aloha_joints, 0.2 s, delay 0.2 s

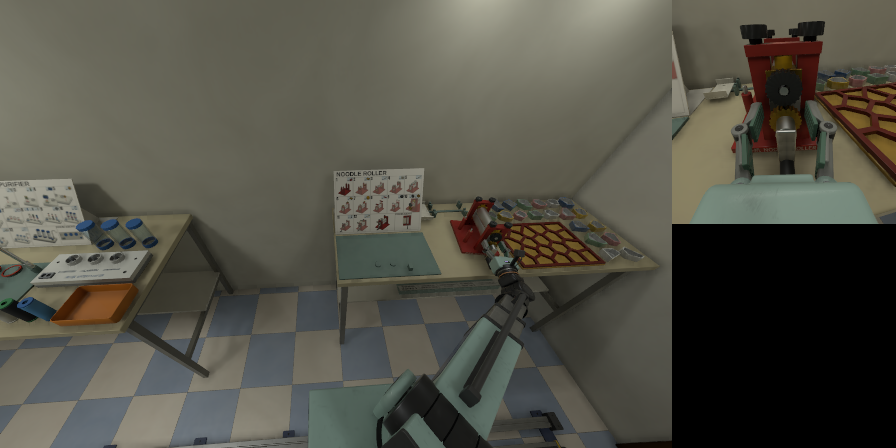R joints 55 71 81 81 109 -47 63, 608 -527 82, 98 -20 0, -20 -98 0, 54. Torso joints 605. Base. Camera 37 165 791, 72 -5 -69, -6 -100 0
[0.964, 1.235, 0.081, 0.081, 1.903, -0.825, 1.104, 0.56, 0.605, 0.000, 0.000, 0.000]

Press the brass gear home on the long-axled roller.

[0.965, 1.215, 0.083, 0.083, 1.918, -0.832, 1.079, 0.56, 0.605, 0.000, 0.000, 0.000]
